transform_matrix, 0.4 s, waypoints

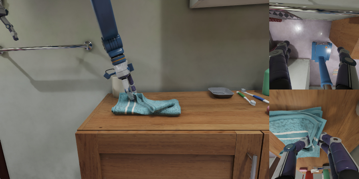R 616 -355 40, -1 -30 -95, 100 0 -1, 1, tips 0 -14 146, 12 6 146, -12 4 146. L 659 225 307, 0 0 -100, 0 -100 0, 126, tips 0 75 145, 12 -74 147, -12 -74 147. Camera -153 -452 267, 96 11 -25, 10 -99 -5
right matrix: -0.008 1.000 -0.012 0.616 0.954 0.004 -0.299 -0.355 -0.299 -0.014 -0.954 0.040; gripper: 0.001; thumb: 0.000 -0.014 0.146; index: 0.012 0.006 0.146; middle: -0.012 0.004 0.146
left matrix: 1.000 -0.002 -0.001 0.659 -0.002 -1.000 -0.001 0.225 -0.001 0.001 -1.000 0.307; gripper: 0.126; thumb: 0.000 0.075 0.145; index: 0.012 -0.074 0.147; middle: -0.012 -0.074 0.147

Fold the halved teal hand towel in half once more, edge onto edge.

right matrix: -0.010 1.000 -0.011 0.623 0.954 0.006 -0.299 -0.355 -0.299 -0.014 -0.954 0.040; gripper: 0.064; thumb: 0.000 -0.041 0.145; index: 0.012 0.040 0.147; middle: -0.012 0.039 0.146
left matrix: 1.000 -0.002 0.000 0.659 -0.002 -1.000 -0.001 0.225 0.000 0.001 -1.000 0.306
